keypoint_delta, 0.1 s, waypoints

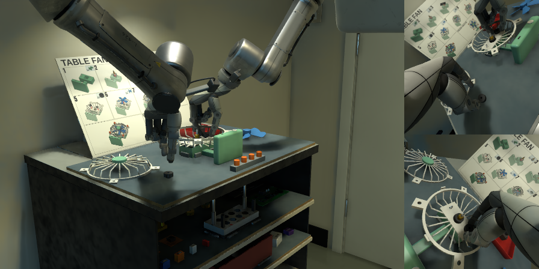R 2 285 1145, -1 100 -1, -95 0 32, 8, tips 15 32 134, 17 64 135, 6 47 79, -10 44 70. L -83 279 926, 0 100 0, 38 0 -92, 19, tips 14 -26 134, 16 -75 135, 7 -46 80, -11 -44 71. Camera 346, 0 25 97, 100 2 0

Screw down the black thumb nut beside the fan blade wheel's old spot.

R500500498480500494521500514t501517495i502487495m500500495r499500495 L500500500498500504502500496t500501500i501500500m500500500r500500500
